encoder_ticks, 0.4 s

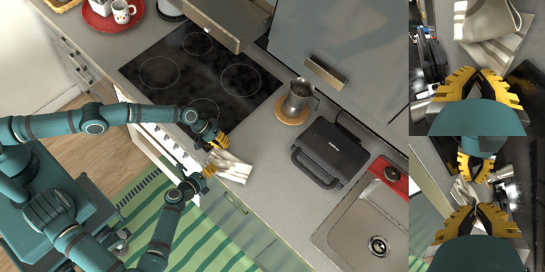R joints -91 -65 -111 121 -16 -30 32, 574 -405 945, 97 3 -23, 23 -23 94, 1. L joints -33 94 -9 24 43 36 23, 691 -360 924, 28 -76 -59, -20 55 -81, 0. Torso joints 99. Camera 170 -710 2226, 34 30 -89, 71 -71 3
1018,1305,783,3423,1867,1711,2411,1,1673,3116,1948,2326,2532,2453,2313,0,99

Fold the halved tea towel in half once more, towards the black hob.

1005,1334,832,3408,2057,1681,2533,2,1674,3120,1948,2320,2532,2454,2313,0,99
